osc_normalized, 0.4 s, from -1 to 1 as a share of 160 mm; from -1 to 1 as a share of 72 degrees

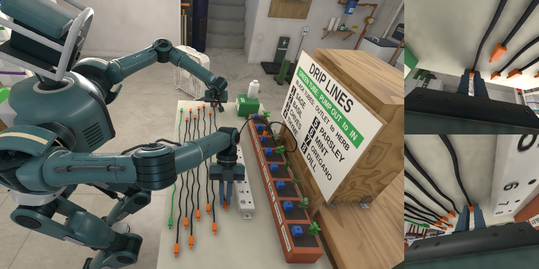R 542 -165 817, 1 -57 -82, 100 1 0, 11. L 536 421 818, -1 57 -82, -100 -1 0, 11. Base. Camera 429 -582 1435, 4 77 -64, 100 -1 6

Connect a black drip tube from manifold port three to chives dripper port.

[-0.002, 0.012, 0.073, 0.005, -0.001, -0.004, 1.00, 0.003, -0.020, 0.120, -0.009, -0.011, 0.010, 1.00, 0.000, 0.000, 0.000]
